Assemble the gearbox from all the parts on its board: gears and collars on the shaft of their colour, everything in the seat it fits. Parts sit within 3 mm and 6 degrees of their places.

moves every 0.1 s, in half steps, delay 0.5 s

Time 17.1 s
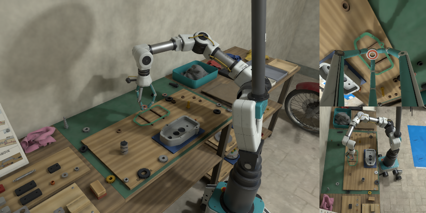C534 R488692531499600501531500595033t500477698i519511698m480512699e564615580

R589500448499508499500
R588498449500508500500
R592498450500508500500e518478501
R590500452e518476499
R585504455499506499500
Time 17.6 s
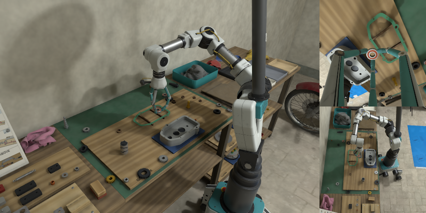C534 R507689520500600500535500594033t500477698i519511698m480512699e570609583

R578516459500506497500
R559536466
R542554474
R523558483499502499500
R510548490
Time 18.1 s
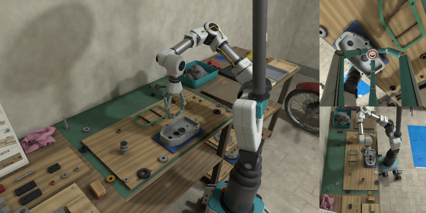C534 R524689510499600500540500592033t500477698i519511698m480512699e574604583

R504528493
hold
hold
hold
hold
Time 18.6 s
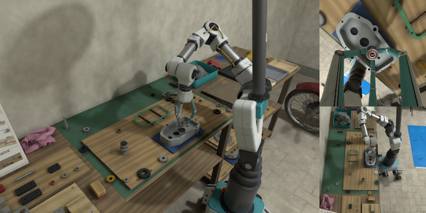C534 R538696503500600501543500590033t500477698i519511698m480512699e573604581

R500500497500506500500
R500502497501512499500e501492496
R500504497501524499500e500490492
R499502496503532497500
R499504496503538497500
R497506497501538496500
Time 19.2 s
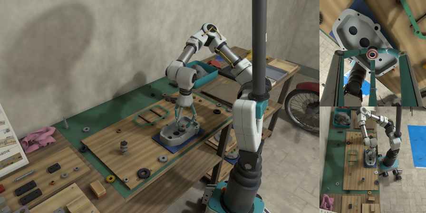C534 R538701502500600500543500590033t500477698i519511698m480512699e571605581

R499506499500532497500
R500506497501522499500
R501504499500512500500
R500502497
R500500497500502500500
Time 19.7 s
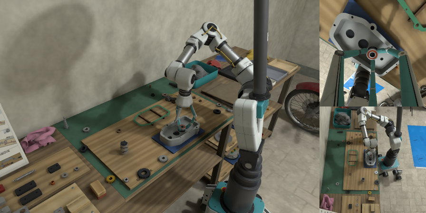C534 R538702502502600501558498581033t500477698i519511698m480512699e571603579

hold
hold
hold
R501498499
R501500499
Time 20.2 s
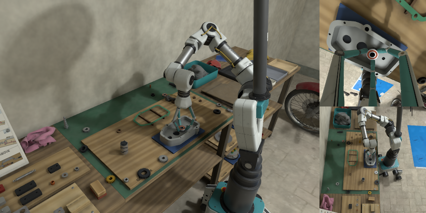C534 R538704502503600500570498571033t500477698i519511698m480512699e571603579

hold
R501502499
Rt499519495i477485491m526481489
hold
hold
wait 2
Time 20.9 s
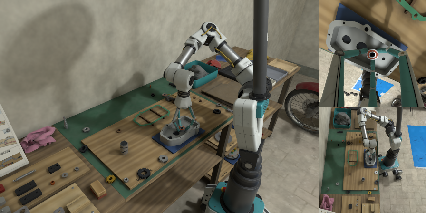C534 R538704502503600500570497571033t500477698i519511698m480512699e570603579

R501498499499500499500
R501500499
hold
R501502499
R500500497t499520494m527482489
hold
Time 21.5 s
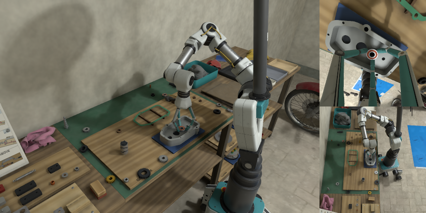C534 R538704502503600500570497571033t500476699i519510698m479512699e570603579

R500500497
R500502497
hold
hold
Rt499510497i489493496m514490495
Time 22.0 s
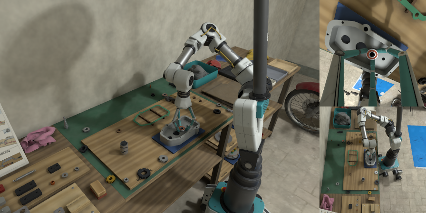C534 R538705502504600500570498571033t500476699i519510698m480512699e570604579

Rt500501500i500500501m500500501
Rt500499500i501500500m499500500
Rt500499500i501501500m499501500
Rt500498500i502501500m499501500
Rt500498500i503501500m498501500
Rt500498500m497501500
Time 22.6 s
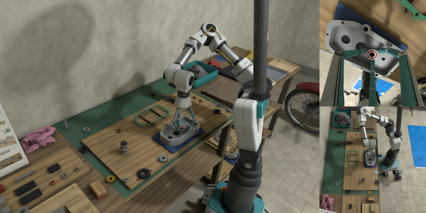C534 R538705502504600500570498571035t500475699i519511698m479512700e570604579

Rt500500499i503501501
Rt500501500i503501501
hold
Ri504502501m498501500
hold
hold
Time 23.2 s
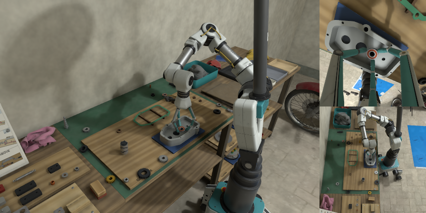C534 R538705502504600500570498571040t500472699i521512698m477514699e570604579

R501500499t500499500i505502502
R501498499i505502502m501500500
R503494497
R503492497501500501500i505502502
R503488497501500504500i504502501
R503486497i501501500m499500500
R503484497501500504500t500499500
R503486497501500504500t500498500i499500499
R503488497
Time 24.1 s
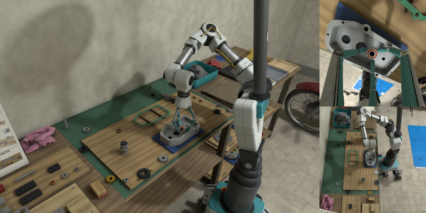C534 R538705502504600500570498571044t500472699i525513699m475515699e570604579

R504490496500500503500
Ri500501500
hold
hold
R499498496501494499500
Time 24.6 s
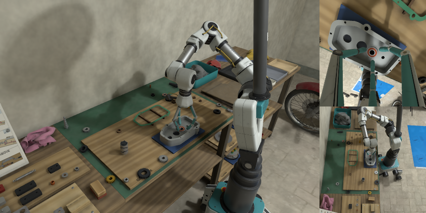C534 R538702502501600501570499571047t500470699i526515699m474515699e572602579

R497498497500486497500
R499498496501476496500
R499498496501466493500m501500500e489514500
R499498496501460493500m500501500
R497500494503458492500
R499500496503458492500
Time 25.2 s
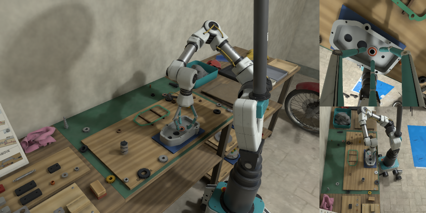C534 R539701502500600501570500572047t500470699i526515699m474515699e572601579

R497500494501458493500
R497498494501456493500
R499498496501456493500t500499500
R497498494504456493500t500504499i495497499m506496499
R499500496504458493500t500501500i500499500m500499500
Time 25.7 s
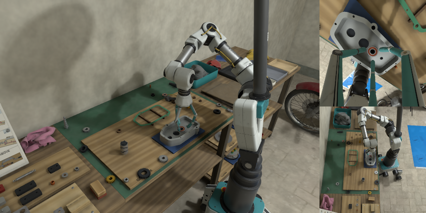C534 R538701502504600502551496586047t500470699i526515699m474515699e570604579

R499500496503458492500t500505500i494496499m506496499
R497498497501458493500t500499501i502501501m497501501
R499498496501456493500e487512490
R500498494501456493500m497502501
R500500494503460492500
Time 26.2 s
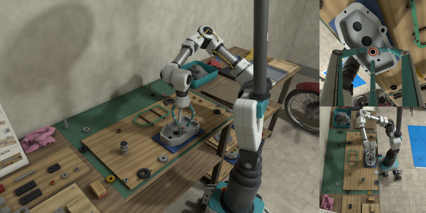C534 R538701501509599505521493598045t500470699i525515699m476515699e566608577

R499502496503466494500
R499506496501476496500
R501508499
R501508499
R501508501
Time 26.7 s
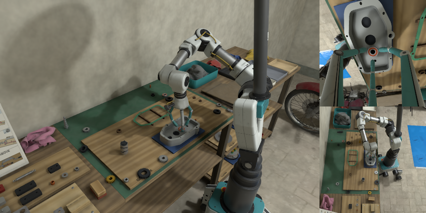C534 R538701501511599509492491599044t500471699i525514699m475514700e562611574

hold
hold
hold
hold
hold
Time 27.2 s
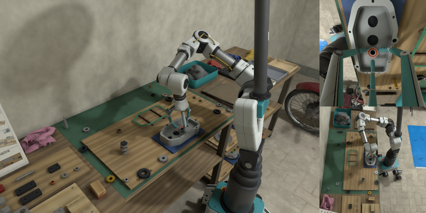C534 R538703501513598513472491596045t500471699i525514699m475514700e560613573

hold
R500500497
hold
R500502497
R500502497
R500504497
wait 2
Rt500503500i498499500m503498500
Rt500505500i496498500m505497500
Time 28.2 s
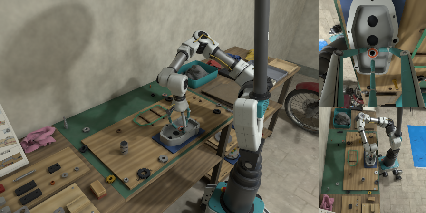C534 R538704502513598513472491596045t500471699i525514699m475514700e560613573

hold
Rt500505500i497497500m505497500
Rt500499500i497497500m500500499
R501500499t500499500i497498500
Rt500501500i499500500m502499499
Rt500508498i494497498m509495498
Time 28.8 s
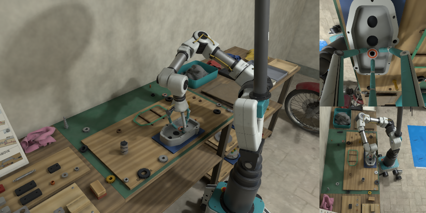C534 R538704502513598513472491596041t500473699i524514699m477513700e560613573

Rt500509498i493496498m511494498
Rt500507498i492495498m509494498
hold
R501502499497500503500t500505499i493496498m508495498
R503502500494500506500t500506499i492496498m509494497
R504500501492500506500t500507499i491495498m511493497
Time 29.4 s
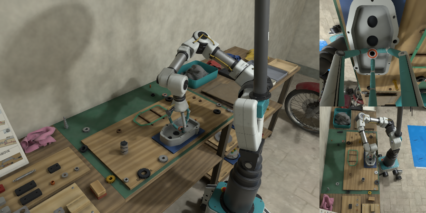C534 R538704502513598513472491596034t500476699i520512699m479512699e560614573

R504500501492500506500t500508498i489494497m512492497
R504500501490500504500t500509497i488494496m513492496
R506500500489500506500t500511497i486493495m515491495
R503500500490500507500t500511497i485492495m516490495
R503500497490500507500t500503499
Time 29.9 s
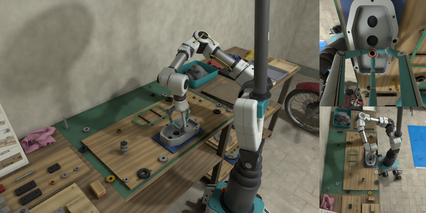C534 R538704502511599512473492596027t500481698i517509698m483511699e561613574

R503500497490500507500
R503500497489500506500
R503500497490500504500
R501502496492500503500
R501502496
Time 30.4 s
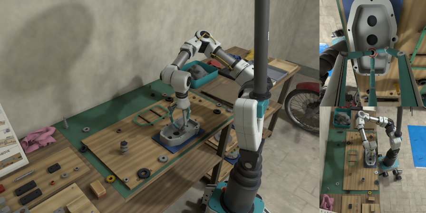C534 R538703503507600505473497596018t500491696i518507699m484508698e564615580

hold
hold
R501502493
hold
hold
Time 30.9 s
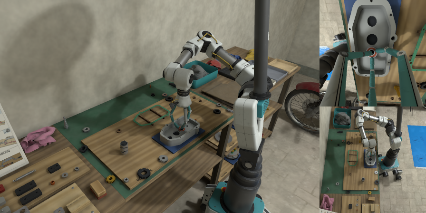C534 R538703503503600499473502596017t500492695i517507699m484507698e568616585

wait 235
R501500493t500497501i488496496m512496497
R501498493t500495502i490498497m510497498
R501494493t500499500i486495495m514495496
R501488493499502501500t500499500i489497496m510496497
R501486493501506501500t500502499i486495495m514494495
R501488493504510501500t500502499i485494495m515493495
R503492494507520501500t500503499
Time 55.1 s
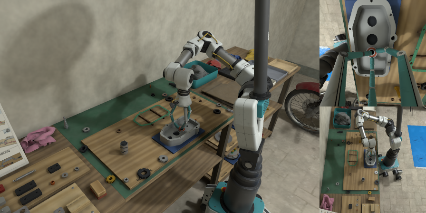C534 R538703503503600498473503596017t500491695i518507699m484507698e568616585

R501496496511530503500t500497501i503502501m507497498
R500498497514538503500t500494502i508505503m503499499e497468472
R501498496516540501500e494462466
R503498497516542501500t500501501i500500501m504497499e493468465
R504498499517542503500t500504500i496498500m504497500e493468465
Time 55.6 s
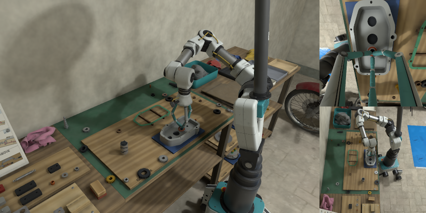C534 R539701503503600499476502597006t500490695i504502694m487507697e568615585

R503500500517542503500t500496502i504502503m495503503
R500500500517540503500t500497502i503501502m497502502
R500502500513532501500t500497502i505503502m495503502
R503506500510522501500
R503506500506512500500
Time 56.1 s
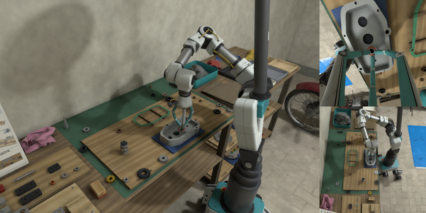C534 R539701503502600507500493600011t500486697i510506697m491505696e567608578

R501506499
hold
hold
hold
hold
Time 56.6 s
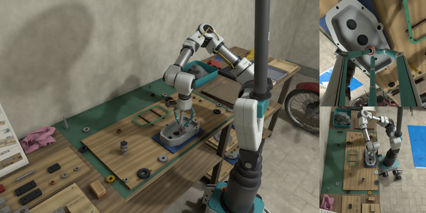C534 R539702504504598518527482595018t500484700i514508699m487507699e565603571

R501498499
hold
R501498501501500499500
R503500503
R503502503
R504504501
R503504500
R501504499
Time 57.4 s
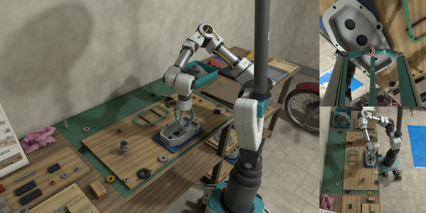C534 R539703504505598518528481594019t500484700i514508699m487507699e564603571

R501504499
hold
R501502499
R500500497
hold
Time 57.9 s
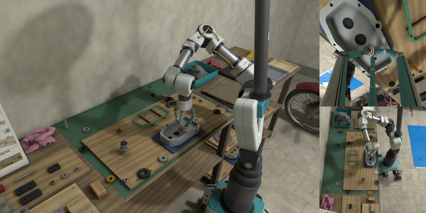C534 R540703505505598519528481594019t500484700i514508699m487507699e564604571

hold
Rt500505500i496497500m504498500
hold
Rt500501500i496497500m504498500
Ri499500500m504497500
Rt500508497i493496497m506496497
Rt500515495i485491494m513492494
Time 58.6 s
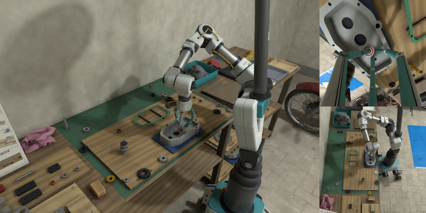C534 R540704505505598519528481594018t500484700i514508699m487507699e564604571

Ri486491494
Ri490491495m509491495
Rt500512496i492490496m507491496
Rm507490496
Ri493489496
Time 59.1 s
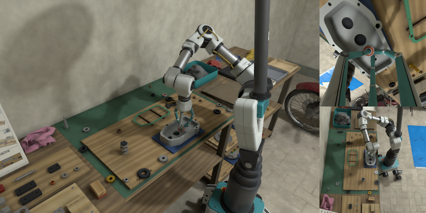C534 R540704505505598519528481594011t500487700i510506699m491505700e564604571

R501498496503500500500
R501498496506500500500
R501498493510500499500t500513495m506489496
R500498492513500499500
R500500492513500499500
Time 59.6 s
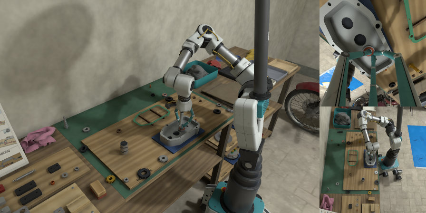C534 R540704505505598519528480594004t500489699i506506698m495505698e564604571

hold
R501500496506500500500t500511497m506489496
Ri493489495
R500500497m505489496
R500502497i492488495m506488496
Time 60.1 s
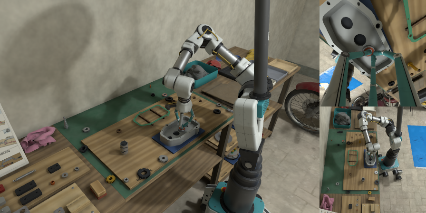C534 R540704505506597522528477593004t500490699i506506698m495505698e562603567

Rt500513496i490487494m508487495
R501504499t500515495i489485493m510485494
Ri488484492m511484493
R500504497t500515494i483489491m516489491
hold
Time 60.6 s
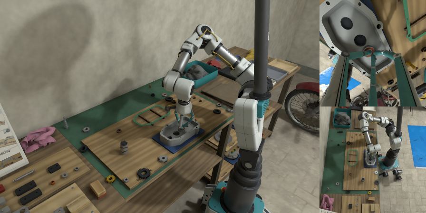C534 R539704505506596527528472592004t500490699i506505699m495505698e561602564

hold
hold
R501496496
R503492497t500513496i485488492m514488493
R500486497t500508497i490491494m509491495
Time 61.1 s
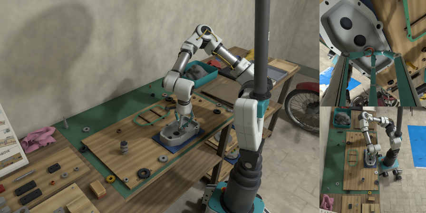C534 R539705505506596527528472592004t500491698i506505699m495505698e561603564

R500480497t500499500i500497498m498497499
R500476497t500494501i507501500m491501501
R499474499499502499500t500494502i509502502m490502502
R499478499494508500500m492503502
R497484497490518501500i503502501m498501501e516498524
R499490496486528503500i500501500
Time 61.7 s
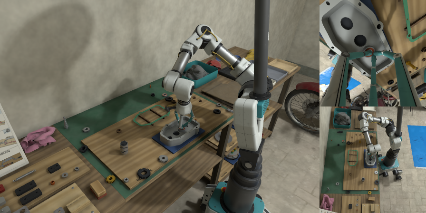C534 R539704505506596527528472592004t500491698i506506699m496506698e561602564

R500492494482534504500
R500494494480538506500
R500496494479540504500
R500498494479542504500
R500498494479542504500
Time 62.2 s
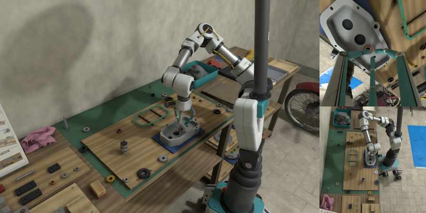C534 R539700505507596525530474592019t500484700i514508700m486508700e563601566

R500498494479540504500
R501496493479540504500
R501498493477540506500e535514549
R500498494477540506500e540512551
R500496494477540506500
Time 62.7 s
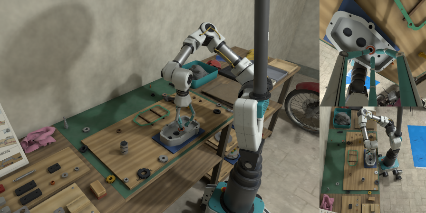C534 R539699503508599508556488582019t500484700i514508700m486508700e568603575

R500498494479540504500
R500502492483534503500
R501508490487524501500
R500510492
R500510494497506500500
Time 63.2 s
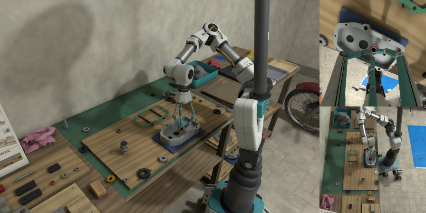C534 R538699501504599490578503562019t500484700i514508700m486508700e575605585

hold
hold
hold
R501498499504498499500
R503498500511494494500
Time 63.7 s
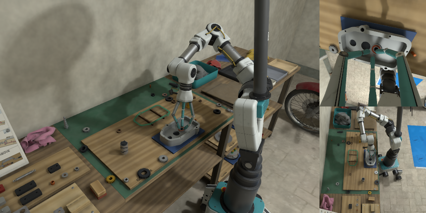C534 R538699499499598478590511543019t500484700i514508700m486508700e580608591

R504498501521490490500
R504498501530486484500
R506498503535482482500
R507498504537482480500
R507500504533484484500
